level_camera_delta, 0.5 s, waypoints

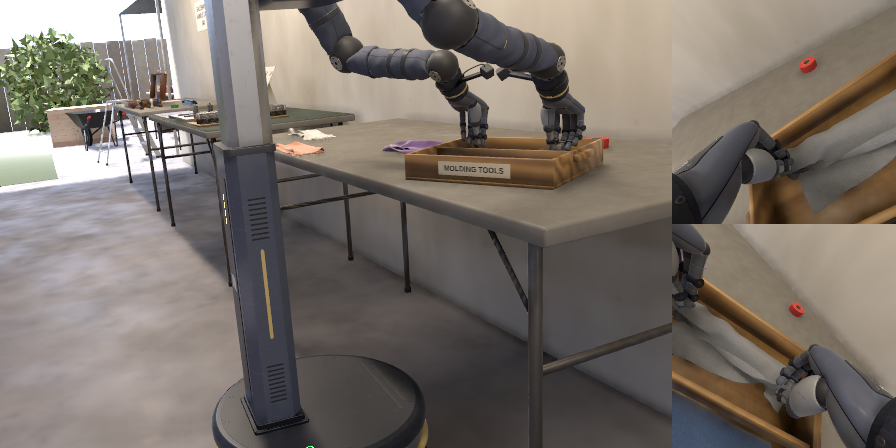R 467 229 1432, -3 100 7, 64 -4 76, 0, tips 16 44 121, 21 58 124, 4 58 124, -12 56 122, -27 57 109. L 336 227 1591, 8 100 -2, -65 4 -76, 0, tips 13 -46 125, 20 -52 126, 3 -49 125, -13 -47 122, -28 -49 110. Base. Camera 1086, -2 25 97, 100 8 0

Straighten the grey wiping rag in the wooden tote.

R505470506502500499500t500506497i500494498m500499499r500500500l500500500 L492472495501500500500t502503500i501501500m501499500r500496500l501496500 B500500500
